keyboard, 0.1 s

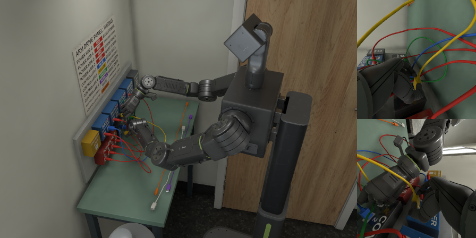R -266 931 1266, -65 75 10, -14 1 -99, 6, tips 15 26 90, 15 51 92, 5 38 53, -9 36 47, -18 35 43. L -260 1051 1279, -65 74 17, -27 -2 -96, 6, tips 15 -25 91, 16 -50 92, 5 -38 52, -9 -36 47, -18 -35 43. Base. Camera 1975, 0 60 80, 100 0 0

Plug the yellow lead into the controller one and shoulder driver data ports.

R> a1 x6 L> a1 q1 x6
